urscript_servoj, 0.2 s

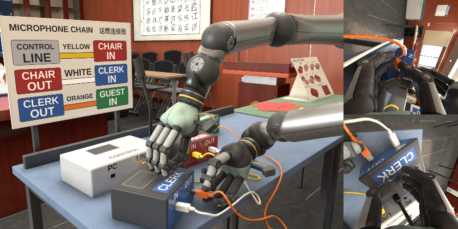R joints 91 3 -105 38 -54 4 105, 812 -40 874, 45 19 -87, 79 38 49, 0, tips 0 -8 143, 23 10 147, 0 10 147, -23 10 147. L joints 66 -2 -98 62 -17 -92 -57, 725 -2 832, 84 46 -29, 27 12 96, 7, tips 0 3 141, 23 -23 147, 0 -22 148, -23 19 112. Torso joints 660. Base. Camera 977 561 1135, -28 -93 -22, -96 29 0
servoj([1.5970, 0.0540, -1.8243, 0.6704, -0.9355, 0.0710, 1.8321]) # right
rq_move(254) # right
set_thumb([0.000, -0.008, 0.143]) # right
set_index([0.023, 0.010, 0.147]) # right
set_middle([0.000, 0.010, 0.147]) # right
set_ring([-0.023, 0.010, 0.147]) # right
servoj([1.1541, -0.0331, -1.7029, 1.0868, -0.2889, -1.6010, -0.9905]) # left
rq_move(241) # left
set_thumb([0.000, 0.003, 0.141]) # left
set_index([0.023, -0.023, 0.147]) # left
set_middle([0.000, -0.022, 0.148]) # left
set_ring([-0.023, 0.019, 0.112]) # left
set_torso([0.660])
set_base([0.000, 0.000, 0.0000])

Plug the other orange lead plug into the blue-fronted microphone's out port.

servoj([1.5851, 0.0383, -1.8338, 0.6407, -0.9250, 0.0783, 1.8238]) # right
rq_move(237) # right
set_thumb([0.000, -0.017, 0.147]) # right
servoj([1.1543, -0.0341, -1.7021, 1.0826, -0.2892, -1.5973, -0.9918]) # left
rq_move(255) # left
set_thumb([0.000, -0.004, 0.137]) # left
set_middle([0.000, -0.009, 0.145]) # left
set_base([0.000, 0.000, 0.0004])
